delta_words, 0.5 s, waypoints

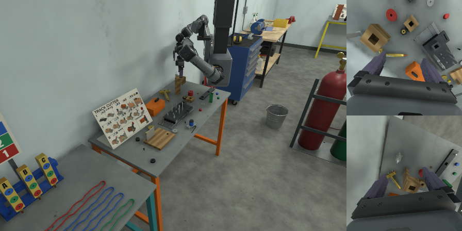R 53 776 2079, 0 100 0, 100 0 -5, 94. L 54 802 1807, -2 100 3, 6 3 -100, 94. Base. Camera 1079, -1 57 82, 100 1 0

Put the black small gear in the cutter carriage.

R near 1 L left 30 down 30 near 112 tipaway 10 ccw 31 tipleft 4 B500500500
